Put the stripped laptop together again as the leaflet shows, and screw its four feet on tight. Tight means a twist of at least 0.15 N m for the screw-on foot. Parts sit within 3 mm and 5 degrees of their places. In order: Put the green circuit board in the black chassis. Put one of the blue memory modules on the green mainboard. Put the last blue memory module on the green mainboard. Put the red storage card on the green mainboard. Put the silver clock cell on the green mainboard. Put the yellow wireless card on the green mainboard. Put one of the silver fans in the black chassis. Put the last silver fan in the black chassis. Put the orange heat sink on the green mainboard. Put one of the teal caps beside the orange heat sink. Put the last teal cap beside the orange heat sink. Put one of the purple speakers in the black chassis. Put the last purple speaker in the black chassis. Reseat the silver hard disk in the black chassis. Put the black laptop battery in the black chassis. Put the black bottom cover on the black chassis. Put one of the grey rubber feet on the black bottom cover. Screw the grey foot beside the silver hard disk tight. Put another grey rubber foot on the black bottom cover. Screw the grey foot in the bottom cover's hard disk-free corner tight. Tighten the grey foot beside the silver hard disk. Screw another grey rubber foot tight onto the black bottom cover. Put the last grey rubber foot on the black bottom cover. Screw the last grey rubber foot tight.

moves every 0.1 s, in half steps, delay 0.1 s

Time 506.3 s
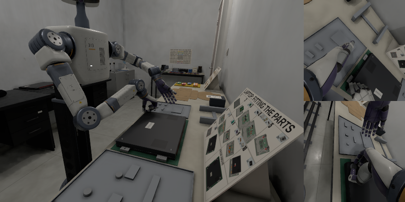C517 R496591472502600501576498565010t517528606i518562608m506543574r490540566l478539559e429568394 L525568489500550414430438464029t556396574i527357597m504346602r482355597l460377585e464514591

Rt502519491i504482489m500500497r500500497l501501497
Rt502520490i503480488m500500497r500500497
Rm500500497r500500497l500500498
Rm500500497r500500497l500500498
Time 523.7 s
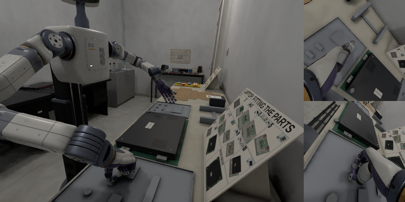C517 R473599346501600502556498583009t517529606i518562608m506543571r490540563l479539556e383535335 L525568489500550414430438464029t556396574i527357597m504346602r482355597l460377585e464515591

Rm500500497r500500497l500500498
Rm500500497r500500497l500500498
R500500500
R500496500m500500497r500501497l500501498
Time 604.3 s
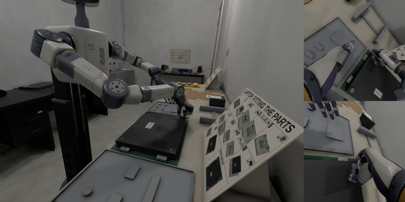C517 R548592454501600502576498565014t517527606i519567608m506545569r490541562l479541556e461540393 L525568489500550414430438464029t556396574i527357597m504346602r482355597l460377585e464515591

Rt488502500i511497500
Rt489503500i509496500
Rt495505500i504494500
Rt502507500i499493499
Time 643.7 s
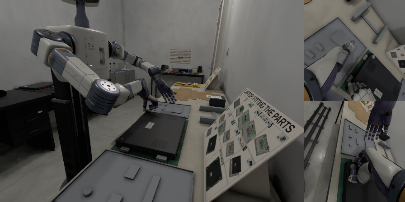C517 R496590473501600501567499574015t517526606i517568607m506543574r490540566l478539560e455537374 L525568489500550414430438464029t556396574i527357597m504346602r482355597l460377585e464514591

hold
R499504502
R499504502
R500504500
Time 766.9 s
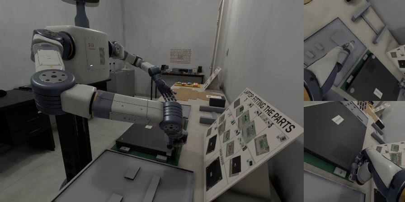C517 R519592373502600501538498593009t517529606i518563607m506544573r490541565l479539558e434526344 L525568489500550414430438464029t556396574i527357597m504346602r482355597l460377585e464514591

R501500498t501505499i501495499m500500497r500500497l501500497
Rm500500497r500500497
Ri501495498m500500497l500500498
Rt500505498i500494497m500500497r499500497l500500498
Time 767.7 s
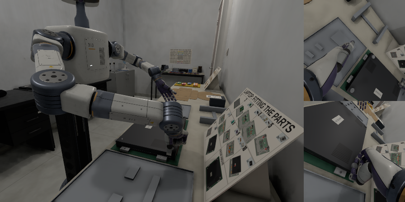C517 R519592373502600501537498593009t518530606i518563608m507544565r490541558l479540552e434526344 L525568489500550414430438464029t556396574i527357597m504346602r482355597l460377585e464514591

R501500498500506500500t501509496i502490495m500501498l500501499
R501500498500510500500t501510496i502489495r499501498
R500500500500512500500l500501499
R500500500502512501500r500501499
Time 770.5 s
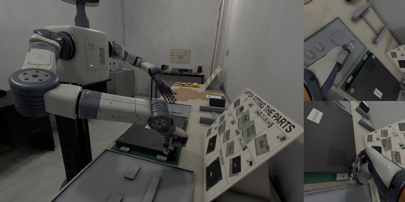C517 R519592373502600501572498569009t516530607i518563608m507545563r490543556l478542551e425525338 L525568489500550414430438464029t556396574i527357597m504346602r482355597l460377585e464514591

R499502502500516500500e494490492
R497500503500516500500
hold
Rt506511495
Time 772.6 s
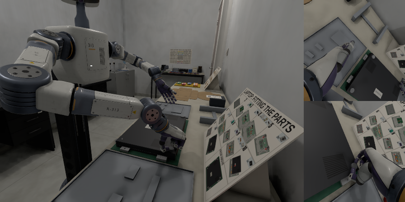C517 R519592373502600501593497538009t518530606i518563608m507545563r490543556l478542551e421522336 L525568489500550414430438464029t556396574i527357597m504346602r482355597l460377585e464515591

R500502500500510500500
hold
hold
R498502499500504500500
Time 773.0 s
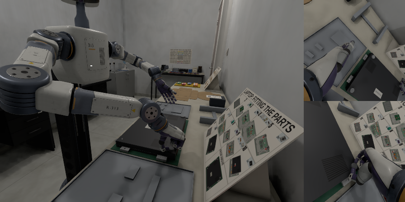C517 R519592373502600501594497533009t518530607i518563608m507545563r490543556l478542551e421523336 L525568489500550414430438464029t556396574i527357597m504346602r482355597l460377585e464515591

R498502499500506500500e501494498
R498502499502508501500
R500502500502508501500
R501502498500508500500
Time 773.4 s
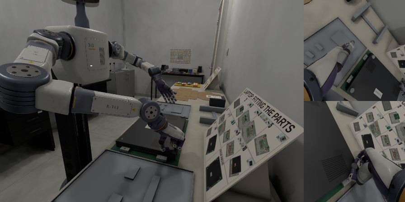C517 R519592373502600501596498529009t518530606i518563608m507545563r490543556l478542551e421522335 L525568489500550414430438464029t556396574i527357597m504346602r482355597l460377585e464514591

R501502498500508500500t503510495
hold
hold
hold
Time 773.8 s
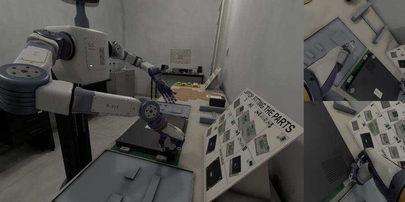C517 R519592373502600501597498526009t518530607i518563608m507545563r490543556l478542551e421522335 L525568489500550414430438464029t556396574i527357597m504346602r482355597l460377585e464514591

R501502498500504500500
R501502498500508500500
R501502498500508500500
R500502500500508500500
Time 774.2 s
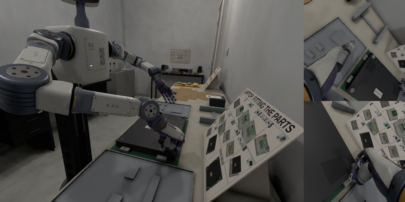C517 R519592373502600501597498523009t518530607i518563608m507545563r490543556l478542551e421522336 L524568489500550414430438464029t556396574i527357597m504346602r482355597l460377585e464514591

R500502500500508500500
R500502500500508500500
R500502500500506500500
hold
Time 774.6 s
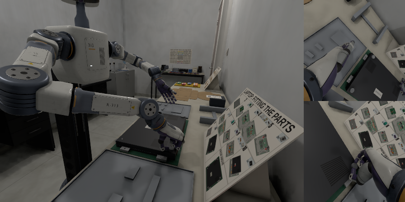C517 R519592373502600501598497519009t517530607i518563608m507545563r490543556l478542551e420523336 L525568489500550414430438464029t556396574i527357597m504346602r482355597l460377585e464514591

hold
Rt503508497i501491496
Rt501503499i500497499
Rt500499500i500501500
Rt500497500i500503500
Rt500494500i500505500
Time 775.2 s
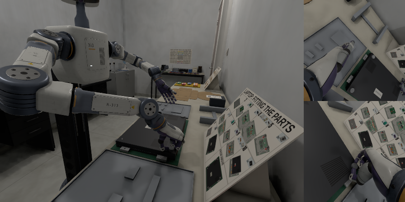C517 R519592373502600501598498518011t517529606i518565608m507545563r490543556l478542551e420523336 L525568489500550414430438464029t556396574i527357597m504346602r482355597l460377585e464514591

Ri499506500m500499505r500498504l500499504
Ri499504500m500498507r500499504l500499503
Rm500498507r500498507l501498506
Ri500500499m500500506l500499503
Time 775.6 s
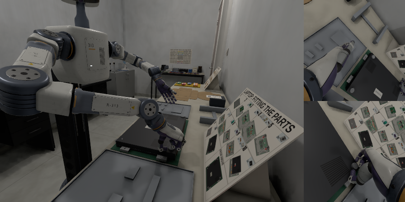C517 R519592373502600501598498518017t517524606i517570608m507543570r490541560l478540555e420523336 L525568489500550414430438464029t556396574i527357597m504346602r482355597l460377585e464514591

Rt500501500r500500504l500500503
Ri500499500m500501503r500500502l500500502
Rr500500502
hold
R500498500r500500501l501500501
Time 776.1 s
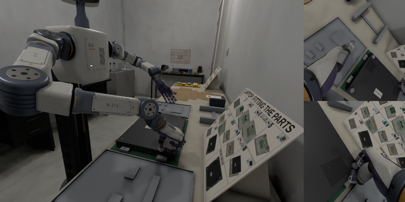C517 R519592373502600501598498518017t517525606i517569608m507544574r490540565l478539558e420523336 L525568489500550414430438464029t556396574i527357597m504346602r482355597l460377585e464514591

R499482502
R493466502t500498500i500501500
R478462510500490500500
R458470519497480500500t500497500i499503500
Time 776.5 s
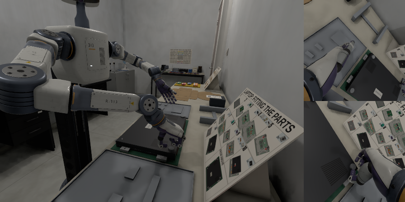C517 R517586374502600501598497520018t517524606i517570608m507544574r490540566l479539559e419521334 L525568489500550414430438464029t556396574i527357597m504346602r482355597l460377585e464514591

R444480526497472500500
R439490529498468499500t500496500i500504500
R436496529498464499500i500503500
R437502528497464500500t500497500i500504500
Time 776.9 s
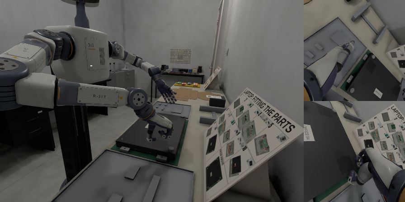C517 R505583379503600499591497542024t517520606i517574608m507544574r490540566l479539559e410518331 L525568489500550414430438464029t556396574i527357597m504346602r482355597l460377585e464514591

R438502526499464502500t499497500
R438500526499464502500t499496501i499504500e472482490
R440502525498466499500
R438504524498466499500t499496503i499504503
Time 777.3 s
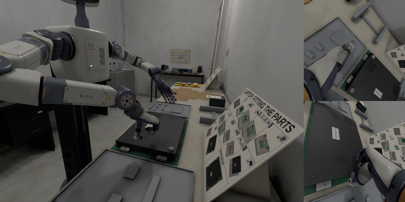C517 R492584385504600498577498564030t516516607i516578608m507544574r490540566l479539559e404514328 L525568489500550414430438464029t556396574i527357597m504346602r482355597l460377585e464514591

R437506525497464500500
R439502529497464500500t500496504i500503505
R438502534497464500500t500497504
R438500534499466502500t500497505i500503506
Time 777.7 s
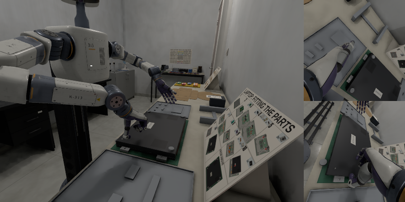C517 R478584391505600497558499582037t515511612i515582613m507544574r490540566l479539559e398513327 L525568489500550414430438464029t556396574i527357597m504346602r482355597l460377585e464514591

R435500534499464502500t500498505i500502504
R437500531498466499500t500498504i500503505
R444502526498474499500t500495508i500506508e484490497
R455506519500484500500i500504506
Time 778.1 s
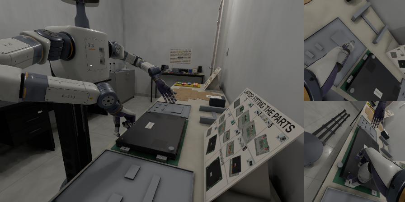C517 R465584397507600497537500593043t515507619i515588621m507544574r490540566l479539559e394512327 L525568489500550414430438464029t556396574i527357597m504346602r482355597l460377585e464515591

R466510513500492500500t498491505i500507504
R475510511t502494502i500506501
R488506505t503495501
Rt503497501
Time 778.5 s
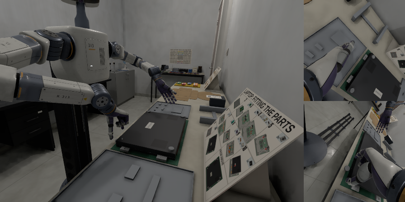C517 R459586399507600497534500594055t516499624i515596625m507544574r490540566l479539559e392512327 L525568489500550414430438464029t556396574i527357597m504346602r482355597l460377585e464515591

R500500500t499498500
R500500500
Rt498500500
Rt499499500i500501500
Rt499496500i500505500
Rt500493499i500508499
Rt500492499i500507499
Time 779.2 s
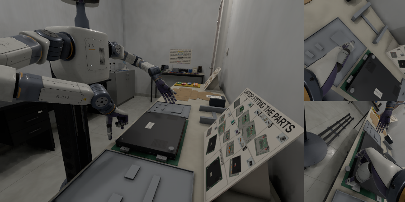C517 R459586399507600497534500594062t515495624i515600625m507544574r490540566l479539559e392512327 L525568489500550414430438464029t556396574i527357597m504346602r482355597l460377585e464515591

Ri500504499
hold
hold
hold
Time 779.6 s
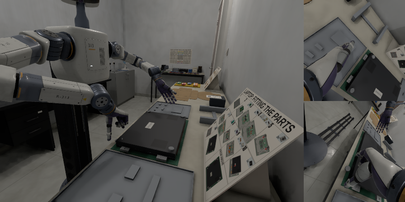C517 R459586399507600497534500594070t515488623i515603624m507544574r490540566l479539559e392512327 L525568489500550414430438464029t556396574i527357597m504346602r482355597l460377585e464515591

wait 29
R500504500t500507502i500497501
R500508500499498502500t500508502i500496501
R502514501t500512503i500492502m500500497r500500498l500500498
R503518500t500510500i500492500m499500500r500500501l500500501
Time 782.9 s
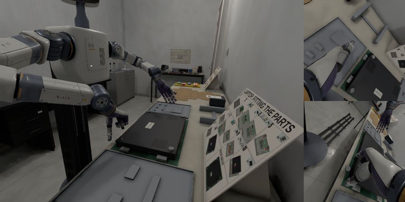C517 R459587399506600497533501594062t515494625i515599626m507544574r490540566l479539559e393512327 L525568489500550414430438464029t556396574i527357597m504346602r482355597l460377585e464515591

R503518500t500509499i500490499r500500501
R502516501i500493499m500500502
R502512501t500508499i500491499
R501508498t500511500i500488500
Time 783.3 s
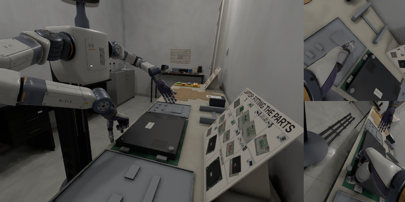C517 R460591399506600497533501594045t515505624i515587625m506544574r490540566l479539560e394514327 L525568489500550414430438464029t556396574i527357597m504346602r482355597l460377585e464515591

R501504498t500512500i500488500
Rt500511500i500495500
Ri500495500
Rt500500499i500495500m500500499r500500499l500500499
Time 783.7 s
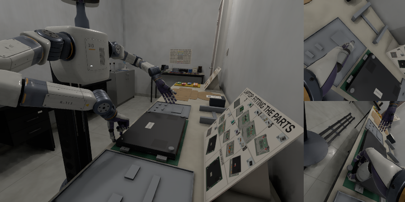C517 R460592399506600497533501594025t515519624i515576625m506544574r490540566l479539560e394514327 L525568489500550414430438464029t556396574i527357597m504346602r482355597l460377585e464515591

Rt500501500i500497500m499500500r500500499
Rt500502500i500497500m500500499
Rt501508500i501494499m500500498r500500498l500500498
Rt500501500i500498500m500500501r500500501l500500501
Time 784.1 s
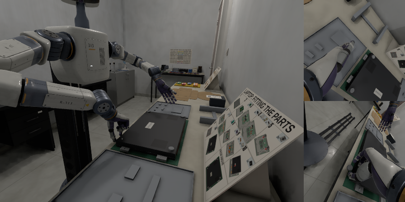C517 R460592399506600497533501594021t515521624i515571625m506543574r490540565l479539559e394514327 L525568489500550414430438464029t556396574i527357597m504346602r482355597l460377585e464515591

Ri500502500m500500501r500500501
hold
hold
R499504502
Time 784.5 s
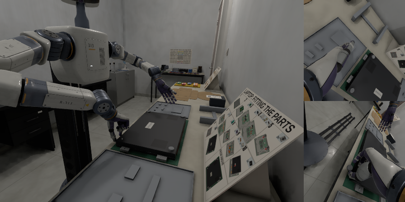C517 R460592399506600497533501594021t515522624i516571625m506543574r490540566l479539560e394514327 L525568489500550414430438464029t556396574i527357597m504346602r482355597l460377585e464515591

R500506503
R500508503
R500508500
R500508500
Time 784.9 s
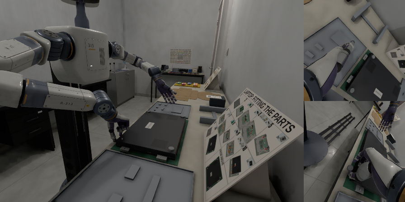C517 R460593400506600497533501594021t515522624i516572625m506543574r490540566l479539560e394515327 L525568489500550414430438464029t556396574i527357597m504346602r482355597l460377585e464515591

R499506502
R499506502
R499506502
hold
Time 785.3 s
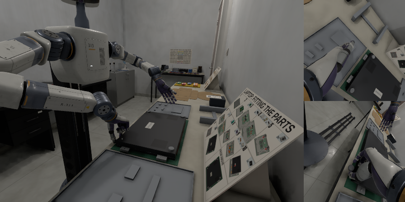C517 R460594400506600497533501594021t515522624i516572625m506543574r490540566l479539560e394515327 L525568489500550414430438464029t556396574i527357597m504346602r482355597l460377585e464515591

R500502500
R500502500
R501504498
R501504498
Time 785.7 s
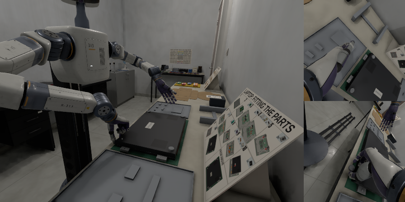C517 R460595400506600497533501594021t515522624i516572625m506543574r490540566l479539560e395516328 L525568489500550414430438464029t556396574i527357597m504346602r482355597l460377585e464515591

hold
R500502500
R500504500i499500500
R500500500
Ri499501500
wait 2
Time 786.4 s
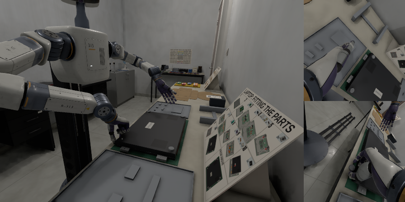C517 R460595400506600497533501594021t515522624i515572625m506543574r490540566l479539560e395516328 L525568489500550414430438464029t556396574i527357597m504346602r482355597l460377585e464515591

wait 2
Rt500502500i500499500
Rt500505500i500496500
hold
Rt500504500i500496500
Rt500503500i500496500
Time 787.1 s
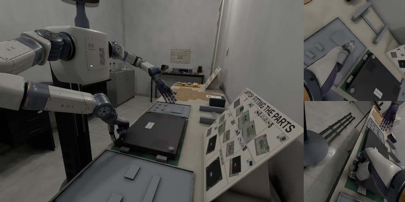C517 R460595400506600497533501594015t515526624i515569625m506543574r490540566l479539560e395516328 L525568489500550414430438464029t556396574i527357597m504346602r482355597l460377585e464515591

Rt500503500i500496500
Rt499503500i500495500
Rt499504500i500495500
Rt500504500i501495500
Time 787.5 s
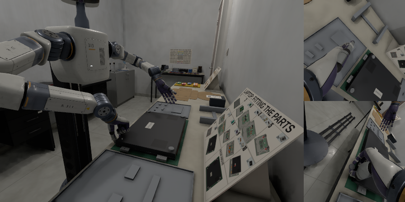C517 R460595400506600497533501594010t515529624i515565626m506543574r490540566l479539560e395516328 L525568489500550414430438464029t556396574i527357597m504346602r482355597l460377585e464515591

Rt501502499i501497499l500500499
Rt501506498i501493498m500500498r500500498l500500498
Rt501508497i501492497m500500497r500500497l501500497
Ri501492498m500500497r500500497
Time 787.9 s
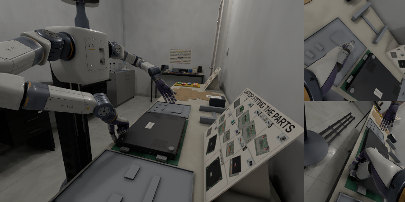C517 R460595400506600497533501594008t515530624i516563625m506544573r490540565l479539559e395516328 L525568489500550414430438464029t556396574i527357597m504346602r482355597l460377585e464515591

Rt501508498m500500497r500500497l501500497
Rm500500497r500500497
Rm500500497r500500497l500500498
Rm500500497r500500497l500500498
